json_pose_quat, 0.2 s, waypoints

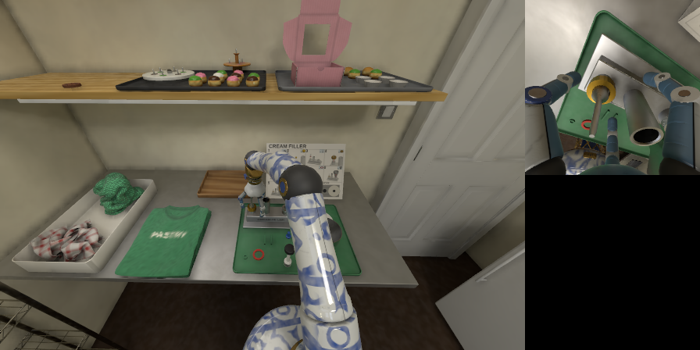R 624 72 91, 0 0 -100, -18 -98 0, 99, tips 0 -58 147, 49 29 146, -50 29 147. Base. Camera 26 137 721, 79 -13 -60, -16 -99 0
{"arm": {"position": [0.624, 0.072, 0.091], "rotation": [0.001, 0.996, -0.090, -0.001], "gripper": 0.099, "thumb": [0.000, -0.058, 0.147], "index": [0.049, 0.029, 0.146], "middle": [-0.050, 0.029, 0.147]}, "base": [0.000, 0.000, 0.000]}

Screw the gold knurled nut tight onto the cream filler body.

{"arm": {"position": [0.628, 0.081, 0.091], "rotation": [0.001, 1.000, -0.031, -0.002], "gripper": 0.071, "thumb": [0.000, -0.049, 0.147], "index": [0.033, 0.019, 0.146], "middle": [-0.034, 0.019, 0.147]}}
